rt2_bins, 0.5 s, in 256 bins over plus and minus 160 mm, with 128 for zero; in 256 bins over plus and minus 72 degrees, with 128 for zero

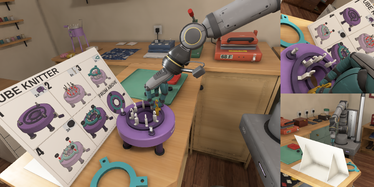R 481 46 134, 1 0 -100, 96 28 1, 0, tips 13 32 104, 14 48 105, 5 38 53. Base. Camera 419 448 425, 23 -82 -52, -97 -20 -11

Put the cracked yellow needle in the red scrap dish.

0 127 128 148 128 128 128 254 129 127 128 128 128 128 128 128 128 128 128 128
